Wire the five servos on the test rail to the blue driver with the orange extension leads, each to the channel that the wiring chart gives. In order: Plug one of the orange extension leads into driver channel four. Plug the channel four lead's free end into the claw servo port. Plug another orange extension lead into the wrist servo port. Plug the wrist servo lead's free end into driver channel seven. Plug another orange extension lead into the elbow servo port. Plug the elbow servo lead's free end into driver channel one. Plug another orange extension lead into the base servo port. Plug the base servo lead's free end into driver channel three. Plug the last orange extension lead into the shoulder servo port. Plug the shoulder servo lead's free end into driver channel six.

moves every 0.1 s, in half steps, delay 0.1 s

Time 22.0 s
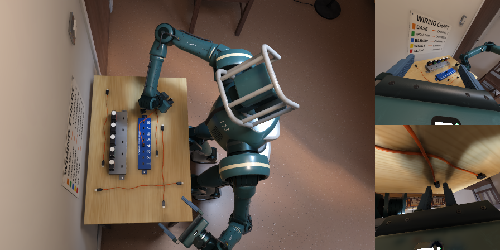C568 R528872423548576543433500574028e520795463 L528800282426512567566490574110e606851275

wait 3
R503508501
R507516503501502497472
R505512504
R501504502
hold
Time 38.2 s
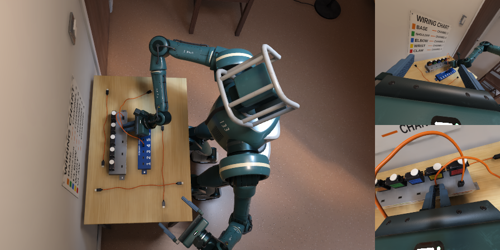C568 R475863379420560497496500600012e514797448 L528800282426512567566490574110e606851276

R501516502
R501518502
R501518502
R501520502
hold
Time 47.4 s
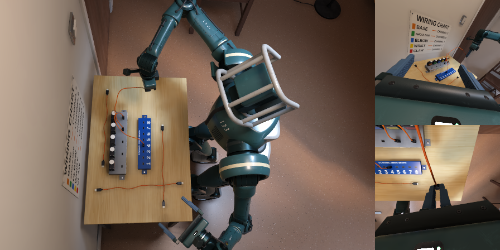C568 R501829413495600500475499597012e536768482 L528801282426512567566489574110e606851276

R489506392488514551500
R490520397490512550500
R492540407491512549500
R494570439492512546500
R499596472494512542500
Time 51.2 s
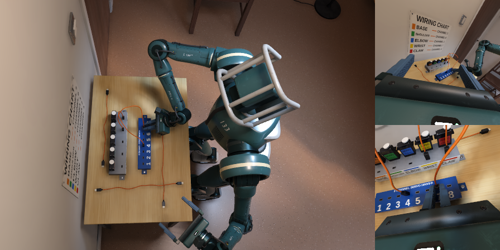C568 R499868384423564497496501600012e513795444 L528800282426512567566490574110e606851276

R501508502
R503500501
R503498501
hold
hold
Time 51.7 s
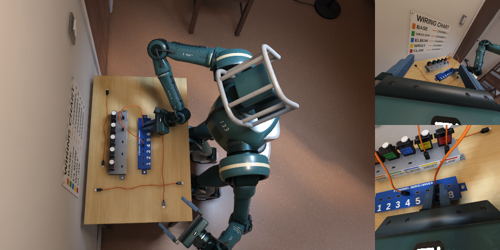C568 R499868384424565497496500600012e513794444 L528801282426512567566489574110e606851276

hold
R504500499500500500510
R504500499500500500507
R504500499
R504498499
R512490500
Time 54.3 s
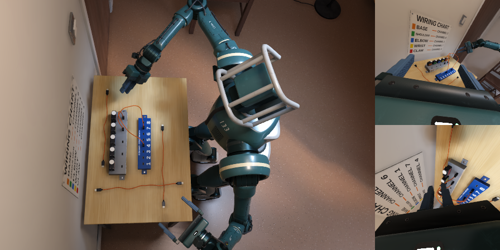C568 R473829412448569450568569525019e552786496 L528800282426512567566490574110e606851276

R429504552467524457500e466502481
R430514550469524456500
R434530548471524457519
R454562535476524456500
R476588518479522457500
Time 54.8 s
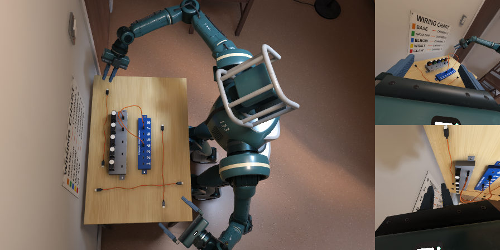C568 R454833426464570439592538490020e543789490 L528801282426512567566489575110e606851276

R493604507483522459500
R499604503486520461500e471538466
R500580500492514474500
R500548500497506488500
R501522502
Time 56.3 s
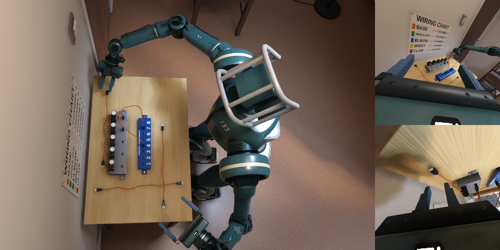C568 R451865429477573436594500466032e533802480 L528801282426512567566490574110e606851276

R503530501
R500514500
hold
R500500500
hold
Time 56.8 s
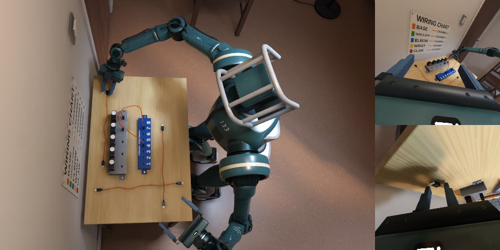C568 R451872429476576439593500462032e533804479 L528801282426512567566490574110e606851276

hold
hold
R500504500492494503500
R499508498487490506468
R502510499489492505500
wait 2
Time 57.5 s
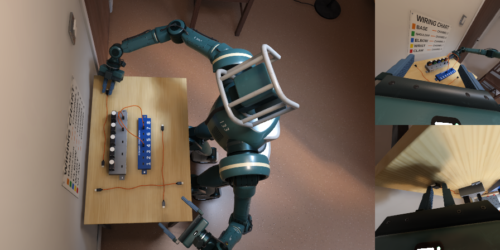C568 R451873429477571434594500467019e533807477 L528801282426512567566489574110e606851276

hold
hold
R499498503
R501486516500504500500e506486513
R504474536497508502500e518482527
R509472568489514505500e538488540
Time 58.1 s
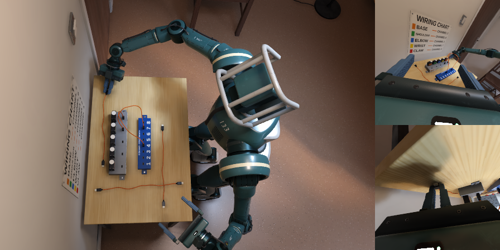C568 R451872430476571433594500466012e534806479 L528801282426512567566489574110e606851276

R513480597484518505500
R515484610484522508500
R516486612484524508500e564518535
R519484612485526510500e561522532
R526488609485526510500e564522528
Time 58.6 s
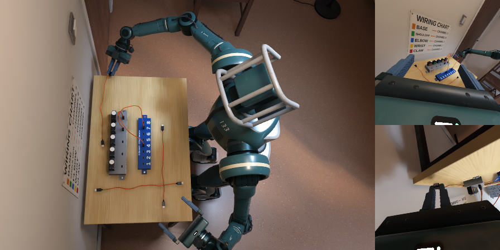C568 R455866455460560431587500450012e547807489 L528801282426512567566489574110e606851276

R548490598487524509500e579510532
R568494585491522508500e591498536
R579494570493520507500e593480537
R585496557494516506500
R570500538497510502500
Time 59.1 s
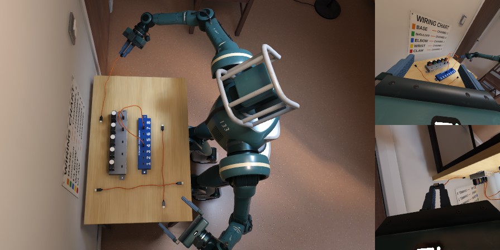C568 R469864481441549436573500432012e569807499 L528800282427512567566490574110e606851276

R554502520498506501500
R542502509500504500500
R540502507499504498500
R539502508499504498500
R541502504500504500500
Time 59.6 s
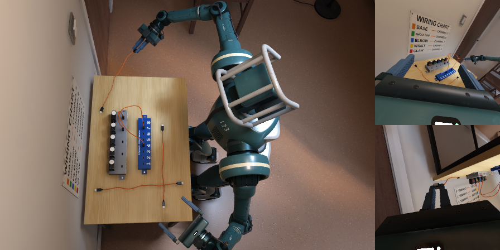C568 R484864487436547440568500427012e582800503 L528800282426512567566490574110e606851275

R542502491500504500500e546494501
R543502481501502497500e553504497
R541500478501502497500e553512494
R542500480502502499500e558512490
R552502470503502498500e568518484
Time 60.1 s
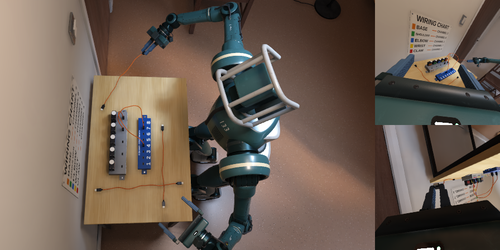C568 R495865484434548442566500425012e595800502 L528801282426512567566490574110e606851276

R575502453506502494500e592522473
R589502439508500490500e605522463
R591502431510498489500e599518457
R582506420511496488500e581514456
R568512407512494485500e560516461
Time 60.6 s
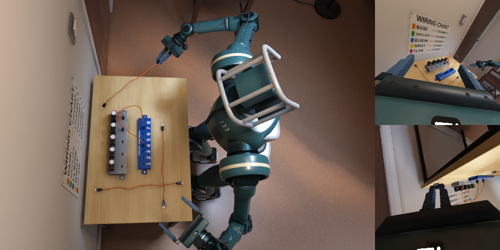C568 R516865471437556446565500424012e619805495 L528801282426512567566489574110e606851275

R556514399512492485500e540520466
R549518396512490485500e532534465
R538520413511492488500e524548460
R522522445507496493500e516550463
R510520475e509536473
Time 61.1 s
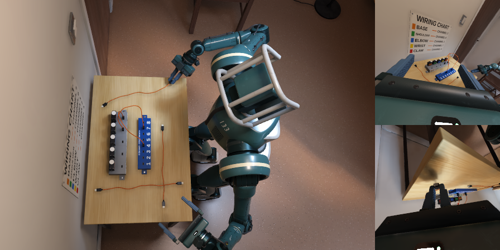C568 R531870446448569450570500428012e631813484 L528800282426512567566490574110e606851276

R504512492e504516488
R502504499e501502497
R500500500502500499500
R500500500
hold
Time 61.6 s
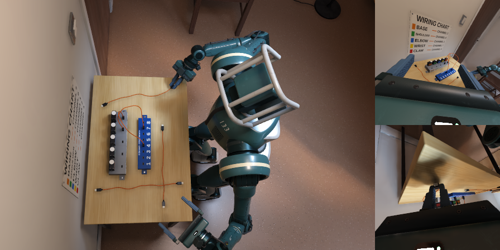C568 R532872442450571451570500429012e633817480 L528800282426512567566490574110e606851276

R501502502500500500512
Re503510491
R501500502500498500513e505516485
R499496503e505516485
R498484501e507518481
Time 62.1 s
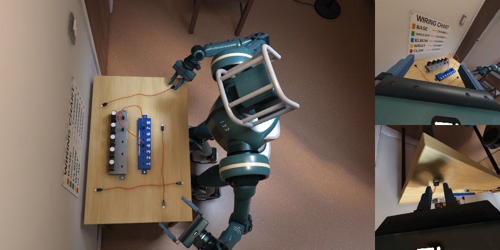C568 R532873442450571450570500429030e633819479 L528801282426512567566489574110e606851276

R499464498e510524475
R487446494e494542473
R457438485500502500500e457556492
R426448474e417550526
R404472467500502500500e386538546
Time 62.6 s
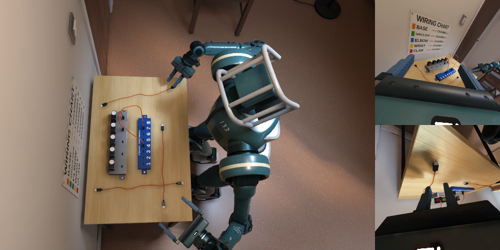C568 R528862441450571450570500429030e631829474 L528801282426512567566489574110e606851275

R393492465e373534543
R391500461498504501500e371534525
R391502461e375532506
R389500463498504501500e376530490
R389500463500504500500e381528475
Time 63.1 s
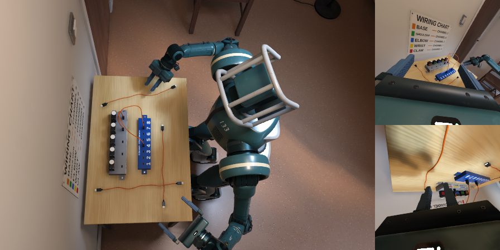C568 R500858431449571451569500427030e597838482 L528801282426512567566489574110e606851275

R390502460501504502500e385526460
R387502459499504503504e390522453
R388502461498504501500e396514446
R388502461e399506442
R390504460500502500500
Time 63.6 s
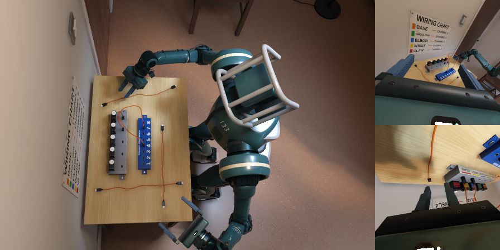C568 R469858420447570453566500425034e566844471 L528801282426512567566489575110e606851276

R405508464
R441512476499502503500
R472514487
R489512495
R496506498
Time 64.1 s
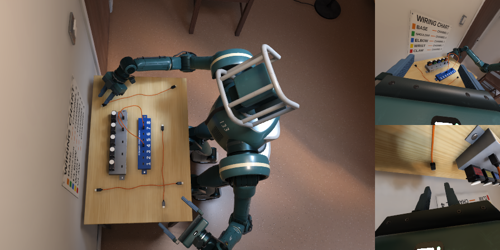C568 R449860413446570454565500424034e549843460 L528801282426512567566490575110e606851276

hold
hold
hold
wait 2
R504522502500510500494
R506546506501522497500
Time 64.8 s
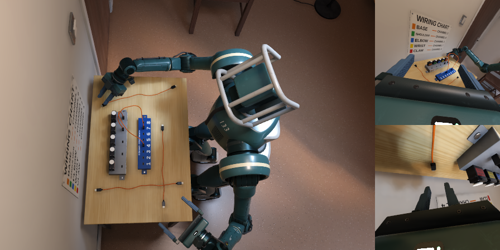C568 R449860412445570454565500424034e549843459 L528801282426512567566490574110e606851276

R509554506501522497500
R509546506500516500500
R505530504500510500500
R501512502
R500504500
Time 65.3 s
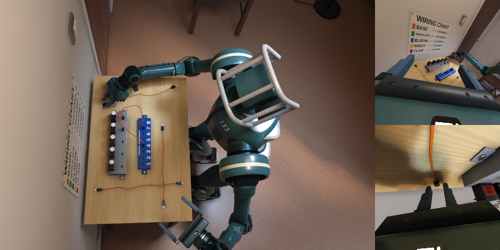C568 R451872414440571463552499415028e555848457 L528800282426512567566490574110e606851276

hold
hold
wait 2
R497506499501500502500
R494512499501500502472
hold
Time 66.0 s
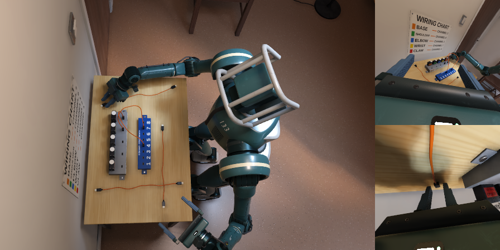C568 R450873414439571463552500415028e555848457 L528801282426512567566490574110e606851276

hold
hold
R500496500
R500474500
R500446500
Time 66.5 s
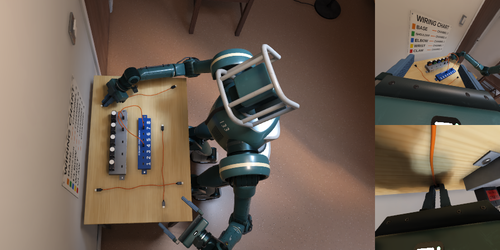C568 R450874414439570463552500415012e555848456 L528801282426512567566490574110e606851276

R500412500
R503392501502496499500
R507390503510478489500
R515402505515458478500
R522412507521446474500
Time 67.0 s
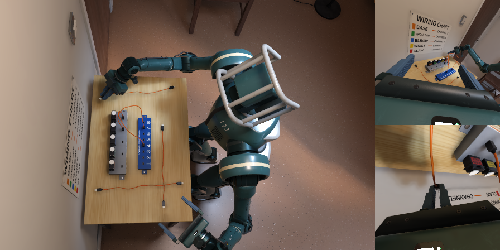C568 R451850414444573462557501418012e546841460 L528800282426512567566490574110e606851276

R528418506525442476500
R531422504527442480500
R534432497528442481500e440412499
R535448480532440484500e447406499
R533462466534440487500e454408492
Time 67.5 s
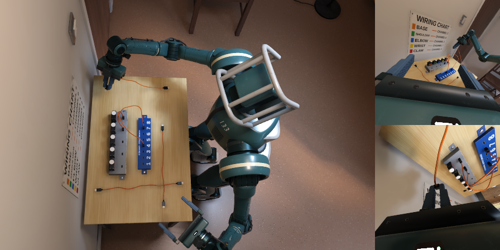C568 R459829414481590462591501458012e528819462 L528801282426512567566489575110e606851276

R528480455533442492500e459416481
R525492450534440497500e464428471
R524498449534440501500e469432468
R525500447534440504500e474430467
R526500449534442509500e480430470
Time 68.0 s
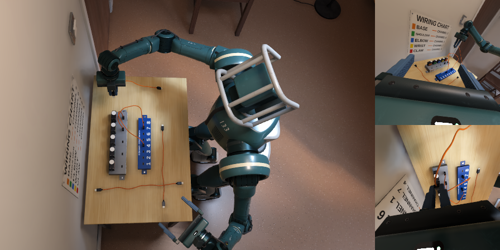C568 R466823403501600490599501514012e517797457 L528801282426512567566489575110e606851276

R529500453532442512500e485434469 Le501498502
R531500453530442516500e490432471
R531502453526440519500e493434471
R534504456526440521500e496454476
R534502456524440525500e496470476
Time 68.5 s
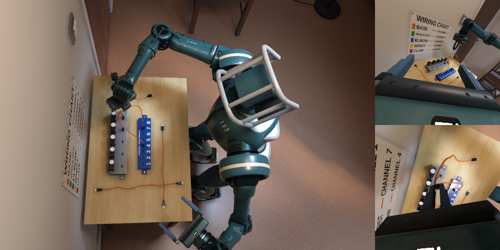C568 R474823390485597518577500564012e513778448 L528801282426512567566489574110e606851275

R533510452520442527500
R526516449516442528500
R515540450513442530500
R500562452508444531500
R486578454504446531500e495546496
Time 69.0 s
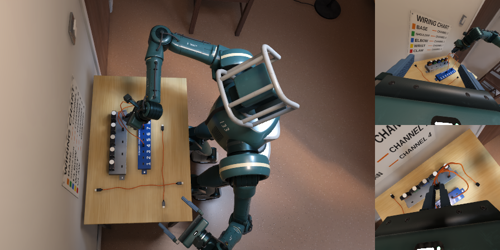C568 R481828377449584517531500595012e512775442 L528801282426512567566489574110e606851276

R479588457501450528500e496558498
R478600462500468519500
R478604467498486508500
R486582478498496504500
R494552494
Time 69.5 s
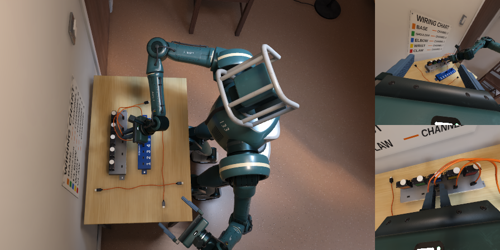C568 R476852365430572497495499600012e511790438 L528801282426512567566489574110e606851275

R497526499
R498512501
hold
hold
hold
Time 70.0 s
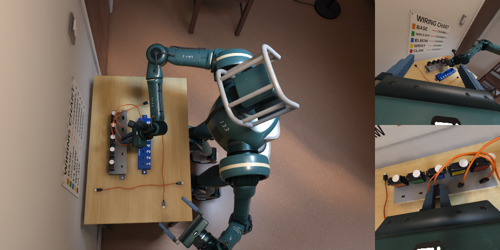C568 R476860364430571497495500600012e511794436 L528801282426512567566490574110e606851276

hold
hold
hold
R501500502
R502502503499502503500
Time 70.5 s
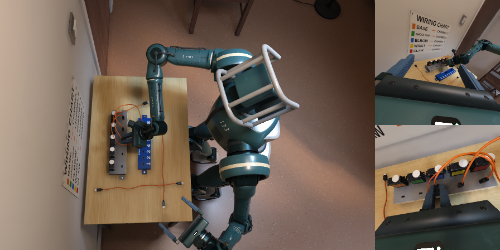C568 R475860365430571497495500600012e511794436 L528801282426512567566490574110e606851276

R504506502
R503510501
R500510500
R500510500
R500510500
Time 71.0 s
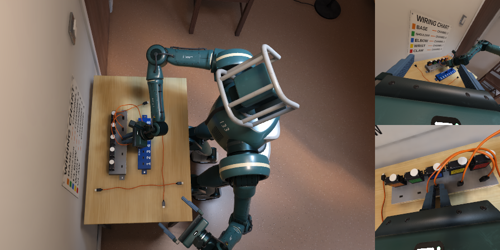C568 R476862365429570497496500600012e511796436 L528801282426512567566490574110e606851276

R497510499
R497510499
R501510502
R501512502
R501516502
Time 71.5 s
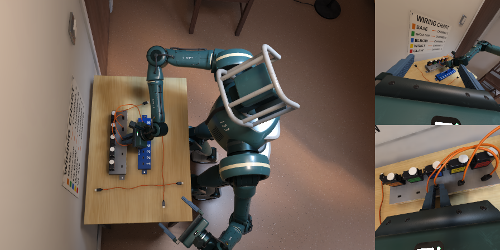C568 R476863365428569497496500600012e512797436 L528800282426512567566490574110e606851276

R501518502
R501516502
R501518502
hold
R503512501
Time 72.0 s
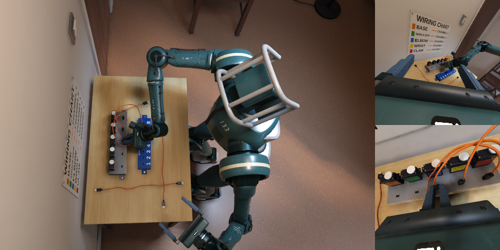C568 R476865365428569497496500600012e512798436 L528801282426512567566490574110e606851276

hold
hold
R500504500
R500500500
R502498499
hold
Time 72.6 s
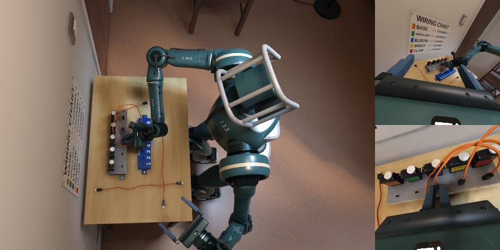C568 R476865365429570497496500600012e512798436 L528801282426512567566489574110e606851276

hold
R502500499500500500510
R502500499500500500507
R503500498
R504496499
R510490501
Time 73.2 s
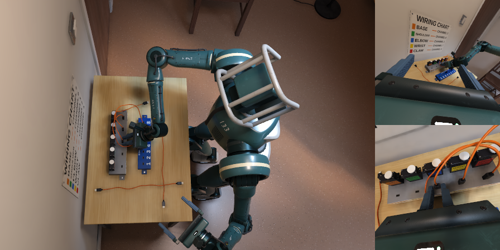C568 R476865365429570497496500600019e512798436 L528800282426512567566490574110e606851275

R517482501
R529470500
R542458501
R560438504
R574422504
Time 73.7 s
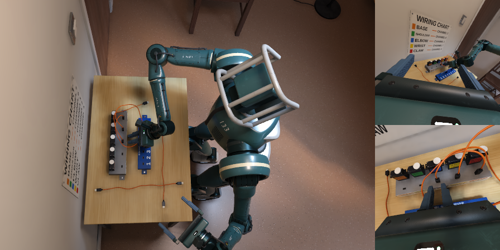C568 R484857365429570497496500600019e511795436 L528801282426512567566490574110e606851276

R574408504501500494500e495448496
R564402503501498487500e497442502
R539396505502498475500
R516398513504496462500
R503418541504496455500
